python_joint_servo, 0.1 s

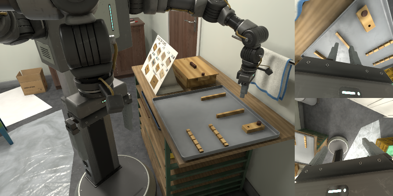R joints 114 34 -109 97 -82 19 152, 544 -275 405, 0 0 -100, 0 -100 0, 110. L joints 78 50 -104 64 -66 3 -69, 540 517 141, 0 0 -100, 11 -99 0, 33. Torso joints 860. Base. Camera 863 -448 718, -62 58 -53, 71 70 -7
right.servo_j([1.985, 0.590, -1.909, 1.699, -1.429, 0.325, 2.645])
right.gripper.move(0.110)
left.servo_j([1.359, 0.880, -1.819, 1.113, -1.145, 0.057, -1.201])
left.gripper.move(0.033)
torso.move(0.860)
base.move(0.000, 0.000, 0.000)

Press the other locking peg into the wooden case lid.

right.servo_j([1.984, 0.590, -1.909, 1.696, -1.429, 0.326, 2.642])
left.servo_j([1.359, 0.710, -1.861, 0.845, -1.144, 0.156, -1.324])
